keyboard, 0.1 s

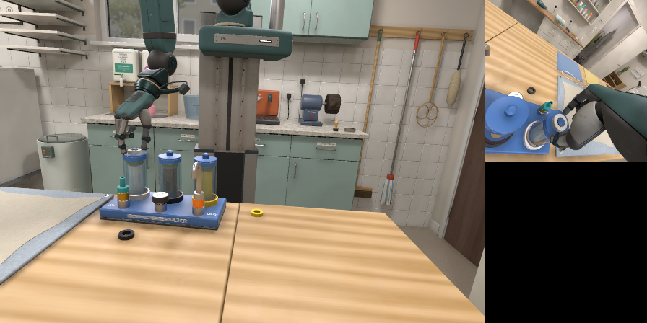R -261 167 703, 0 100 0, -52 0 -85, 27, tips 15 17 125, 15 76 126, 6 43 74. Base. Camera 325, 1 26 96, 100 -5 0

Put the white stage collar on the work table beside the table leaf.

> x3 thumb 0 4 0 index 0 -4 0
